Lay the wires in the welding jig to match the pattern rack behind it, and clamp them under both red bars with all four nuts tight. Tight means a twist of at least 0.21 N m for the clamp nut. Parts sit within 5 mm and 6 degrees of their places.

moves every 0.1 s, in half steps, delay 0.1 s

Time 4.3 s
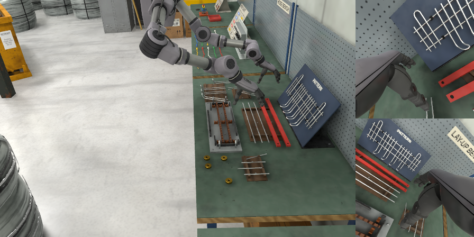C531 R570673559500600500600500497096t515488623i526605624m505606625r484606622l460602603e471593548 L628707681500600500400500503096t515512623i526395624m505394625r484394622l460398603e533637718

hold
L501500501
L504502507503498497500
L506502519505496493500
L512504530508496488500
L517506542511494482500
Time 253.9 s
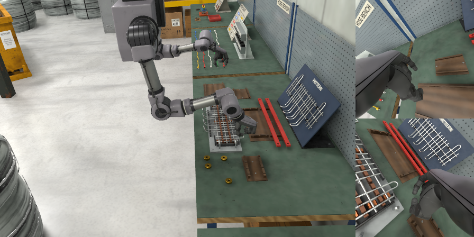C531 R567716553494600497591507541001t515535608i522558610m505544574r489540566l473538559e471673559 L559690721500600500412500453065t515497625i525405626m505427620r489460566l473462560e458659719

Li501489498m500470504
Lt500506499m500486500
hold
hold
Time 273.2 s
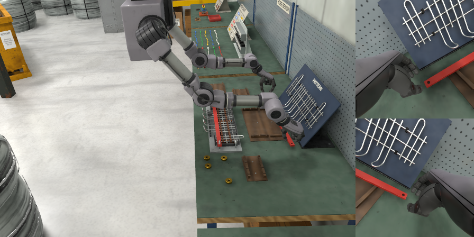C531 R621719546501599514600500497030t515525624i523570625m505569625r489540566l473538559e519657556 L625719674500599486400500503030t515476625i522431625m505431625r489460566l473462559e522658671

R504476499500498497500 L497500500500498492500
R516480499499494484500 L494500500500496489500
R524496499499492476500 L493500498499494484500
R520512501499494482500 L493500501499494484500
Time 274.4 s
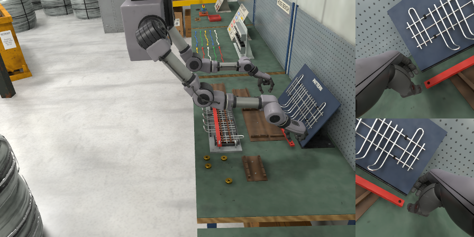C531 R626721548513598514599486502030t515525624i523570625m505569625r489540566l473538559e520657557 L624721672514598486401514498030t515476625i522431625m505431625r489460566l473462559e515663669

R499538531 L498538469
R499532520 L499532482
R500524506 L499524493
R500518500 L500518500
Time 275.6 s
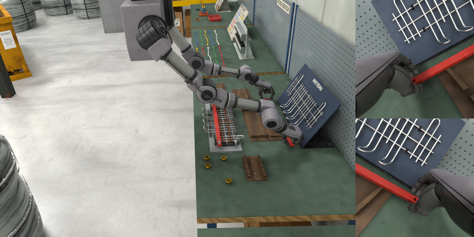C531 R626730554514598515599486502024t515528624i522567625m505566625r489540566l473538559e523654559 L624730667514598486401514498021t515471625i522435625m505435625r489460566l473462559e517661666

Rt500503500i500496500m500496500 Lt500495500i500505500m500505500
Rt500503500i500496500m500496500 Lt500499500i500505500m500505500
Rt500503500i500496500m500496500 Lt500496499i500501500m500502499
Rt500499500i500496500m500501500 Lt501490497i500503499m500503498r500500498l500500499
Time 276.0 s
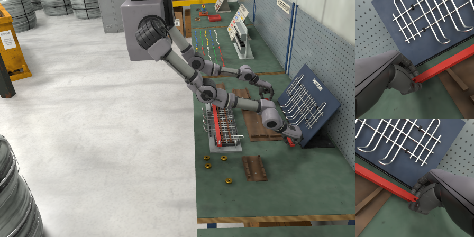C531 R626730554514598515599486502018t515530624i522563625m505562625r489540566l473538559e523654559 L624730667514598486401514498017t515470625i522438626m505438626r489460566l473462559e517661666

Rt500501500i500501500m500499500 L499502499t501484495i500505498m500505497r500500497l500500497
R500502500t501506498i500498499m500497498r500500499 Lt501484495i500506498m500506497
Rt501513497i500496499m500494498r500500497l500500497 Li499507497m500508497r500500497
Rt502515496i499494498m500493497 Lr500500497l500500498
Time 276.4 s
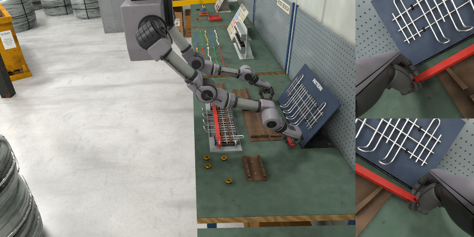C531 R626731554514598515599486502017t515531624i522563625m505562625r489540565l473538559e523654559 L624731667514598487401514498015t515468624i522437625m505437625r489460563l473462557e517661666

Rt501513496r500500497 Ll500500498
Rt501513496i499493498m500493497r500500497l500500498 Lr500500497l500500498
Rl500500498 Lt502485495l500499498
Rr500500497l500500498
Lr500499498l500499498
R500498500r500501497l500501498 L500498500
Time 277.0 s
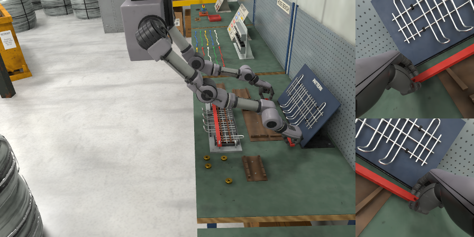C531 R626731554514598515599486502016t515532624i522562625m505562625r489540560l473538554e523654559 L624731667514598487401514498015t515468624i522437625m505438625r489460559l473462553e517661666

R500492500 L500490500
R500480500 L500480500r500499498l500499499
R501464501t502513496r500501498l500501498 L503464500
R500450500 L500450500
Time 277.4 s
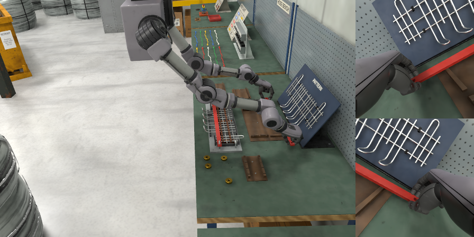C531 R626728554514598515599486502016t514531624i522562625m505562625r488541557l473539553e521656559 L624728667514598487401514498015t515468624i522437625m505438625r488458556l472461552e516662666

R489440500 L487440501
R467438500 L470440500
R431458502500502500500 L438458503500502500500
R401482505 L409482505
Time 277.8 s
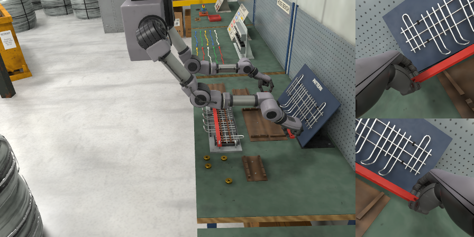C531 R621715554514598514599485502016t515531624i522562625m505562625r488542556l472540551e509664560 L620716667514598487401514498015t515468624i522437625m505438625r488458556l472460552e506667666

R380498505500502503500 L391498506
R378502504 L389502504499502501500
R384500504500502500500 L392500504500504500500
R380502505 L388500506500504500500
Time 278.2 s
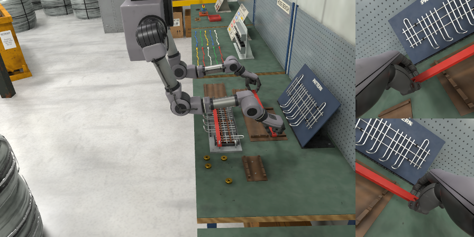C531 R597714554514598514599486500016t515531624i522562625m505562625r488542556l472540551e484673562 L598714668514598486401514500015t515468624i522437625m505438625r488458556l472460552e484673665

R377504505501502501500 L385502506
R381502504501502501500 L389502504499502501500
R388500503500502500500 L399502503
R398504505500502500500 L408504504500504500500
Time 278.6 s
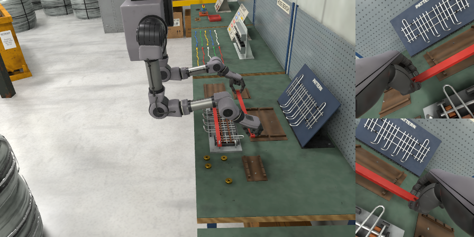C531 R572714555514598514599486498016t515531624i522562625m505562625r488542556l472540551e459674565 L574714669514598486401514501015t515468624i522437625m505438625r488458556l472460552e461673665

R426514503 L432512503
R460520501 L463520501
R489514500 L490514501
hold
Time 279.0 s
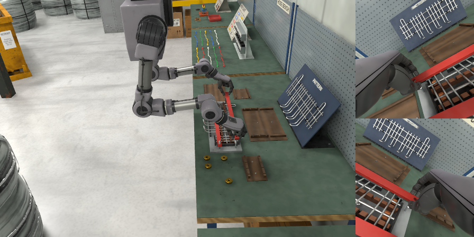C531 R558717556515598514599485498016t515531624i522562625m505562625r488542556l472540551e448672566 L561717669514598486401514503015t515468624i522437625m505438625r488458556l472460552e451671666

hold
hold
R500500500 L500500500
R500504500 L500504500
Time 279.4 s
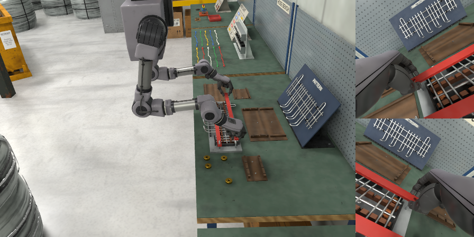C531 R558718556514598514599486498016t515531624i522562625m505562625r488542556l472540551e448672565 L561718669514598486401514503015t515468624i522437625m505438625r488458556l472460552e451671666

R500508500 L500508500
R500510500 L503510500
R500510500500502500500 L503510500
R500510500 L501512501
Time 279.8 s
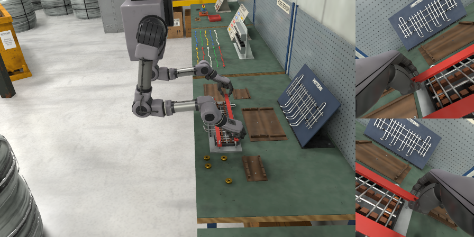C531 R558720556514598514599486497016t515531624i522562625m505562625r488542556l472540551e448672566 L561720669514598486401514503015t515468624i522438625m505438625r488458556l472460552e451672666

R500512500 L500512500
R501510499 L501512499
R501510499 L501510499
R500510500 L500512500
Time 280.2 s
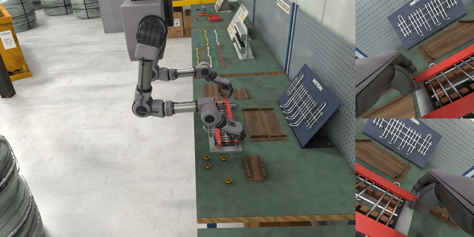C531 R558722556514598514599486497016t515531624i522562625m505562625r488542556l472540551e448672565 L561722669513598486401514503015t515468624i522438625m505438625r488458556l472460552e452672666

R500510500 L501510501
R500510500 L501510501
R500512500 L500510500
R500512500 L500510500
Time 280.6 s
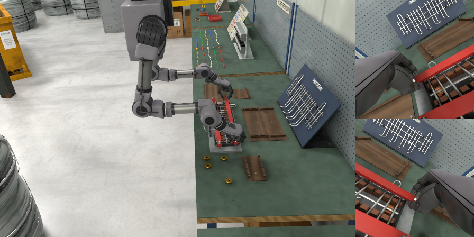C531 R558725556514598514599486497016t515531624i522562625m505562625r488542556l472540551e448672565 L561724669514598486401514503015t515468624i522438625m505438625r488458556l472460552e452672667

R500512500 L500514500
R500498500 L500498500
R500492500
hold
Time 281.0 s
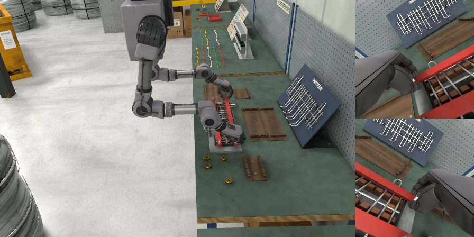C531 R558725556514598514599486497016t515531624i522562625m505562625r488542556l472540551e448672565 L561724669514598486401514503015t515468624i522438625m505438625r488458556l472460552e452672667

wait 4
L500500500t503485496i499506499r500499500l500499499
R501502499 L499502499
R501504499t500513496m500494498r500501500l500501500 L499506499
R500504500 L499510499
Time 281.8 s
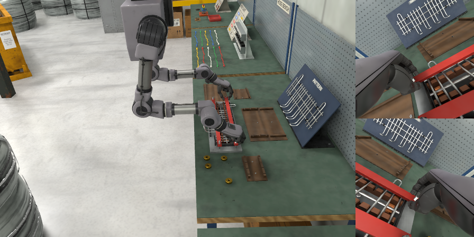C531 R558726556514598514599486497016t515531624i522562625m505562625r488542556l472540551e448672565 L561725669514598486401514503015t515468624i522437625m505438625r488457556l472459551e452672666

R500504500 L499512499
R500498500 L499498499
hold
hold
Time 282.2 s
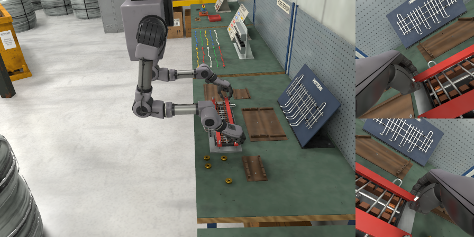C531 R558726556514598514599486497016t514531624i522562625m505562625r488543556l472540551e449672565 L561725669513598486401514503015t516468624i522437625m505438625r488457556l472459551e451672666

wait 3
L500500500
R500500500 L500502500
Rt502513496 L499504501
R500502500 L499504501
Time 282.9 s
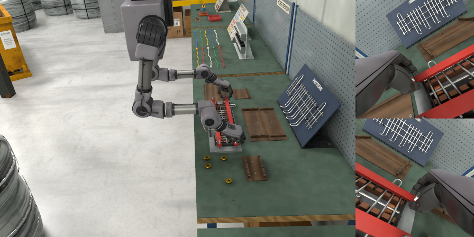C531 R558726556515598514599486497016t514531624i522562625m505562625r488543556l472540551e448672565 L561725669513598486401514503015t516468624i522437625m505438625r488457556l472459551e451672667

R500504500 L500506500
R500504500 L500508500
L500506500
hold
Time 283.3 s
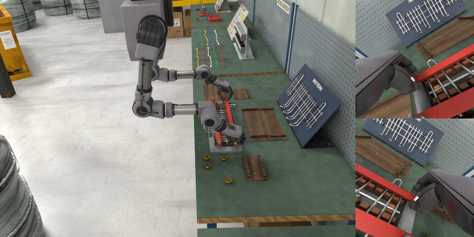C531 R558726556515598514599486497016t514531624i522562625m505562625r488543556l472540551e449672565 L561727669514598486401514503015t516468624i522437625m505438625r488457556l472459551e451672667

Lt501486496i499507498
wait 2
R500504500t501508498i500496499m500496499 L500502500t501491498i500504499m500505498
Rt500501500i500499500m500499500 Lt500498500i500501500m500501500
Rt500499500i500501500m500501500 Lt500501500i500499500m500499500
hold
Rt500499500i500501500m500501500 Lt500501500i500499500m500499500
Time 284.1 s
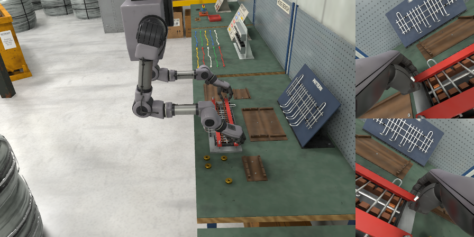C531 R558727556514598514599486497018t514530624i522563625m505563625r488543556l472540551e449672565 L561727669514598486401514503018t515470625i522436626m505437626r488457556l472459551e451672667

Ri500501500m500501500 L500500500i500499500m500499500
Rt500496500i500504500m500504500 Lt500504500i500496500m500496500
Lt500505500i500495500m500495500r500502504l500502503
Rm500504500r500499502l500499501 Li500497500m500497500r500503506l500501504
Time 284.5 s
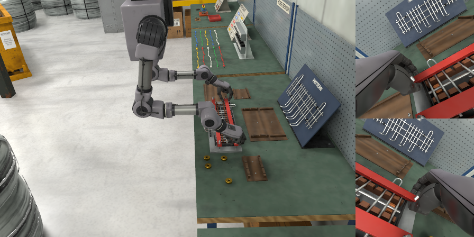C531 R558727556514598514599486497025t514527624i522567625m505566625r488543556l472540551e449672565 L561727669514598486401514503025t515473625i522433626m505433626r488458556l472460551e451672667

Rr500499505l500499504 Lr500503507l500501504
Ri500501500r500497507l500499504 Lr500501506l500501505
Rt501500500r500498507l500499505 Lr500500504
Rr500499505l500499504 Ll500501504
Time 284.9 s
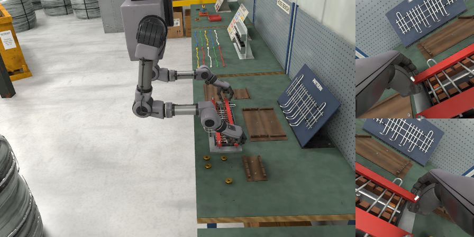C531 R558727556514598514599486497028t514526624i522568625m505568625r489540563l473539555e449672565 L561727669514598486401514503028t515475625i522432626m505432626r489460564l473462557e452672667

Rr500500503l500499504 Lr500500502l500501502
Rl500499503 Lr500500501
Rr500500501
hold
R500498500 L500492500
R500496500 L500474500
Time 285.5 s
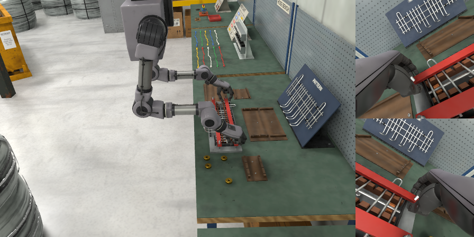C531 R558727556514598514599486497028t515526624i522568625m505568625r489540566l473538560e449672565 L561727669514598486401514503028t515475625i522432626m505432626r489460566l473463559e451672667

R500492500 L500454506500498500500
R499492501 L504440519501494501500
R499492501 L508434541503488503500
R501490501 L513438573504480507500
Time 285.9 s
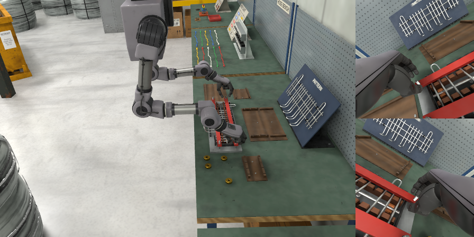C531 R557725556514598514599486497028t515526624i522568625m505568625r489540566l473538560e448672565 L561717672513598487401514500028t515475625i522432626m505432626r489460566l473463559e451672669

R501488501 L516444597505474509500
R501486501 L519444608507470510500
R500486500t500497500i500503500m500503500 L517448604507468510500
R501482499t500493500i501506500m500506500 L517448604507468510500
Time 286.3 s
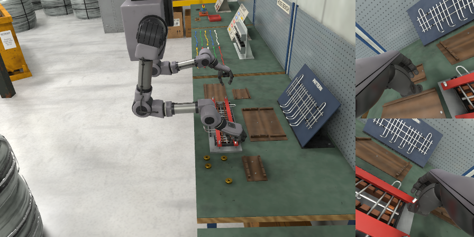C531 R558723556514598514599486497028t515526624i522568625m505568625r489540566l473538560e448672566 L564704692509599492402507481028t515475625i522432626m505432626r489460566l473463559e457671691

R500478500 L519448605507470510500
R500478503t500496500 L516452597507472510500
R500480500 L514456585507474507500
R500482497 L512468568505480506500
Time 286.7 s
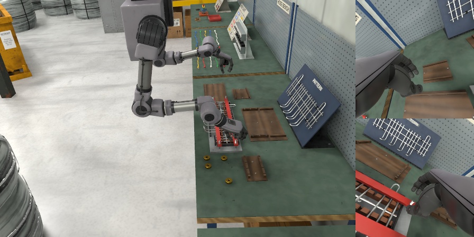C531 R558718556515598514599486497040t515519624i523574625m505574625r489540566l473538560e448672566 L567694714503600498408502460028t515475625i522432626m505432626r489460566l473463559e464663713

R500486497 L508478547504488504500
L503490521503494503500
R500498500 L500496506
hold
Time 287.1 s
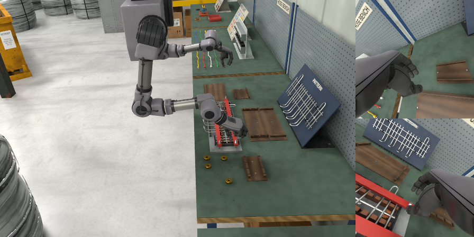C531 R558716556514598514599486497040t515519624i523574625m505574625r489540566l473538560e448672566 L569690722501600500412501453028t515475625i522432626m505432626r489460566l473463559e466659719

hold
R500496500 L500498500
R500486500e500486500 L500486500e500486500
R500470500e500468500 L500470500e500468500
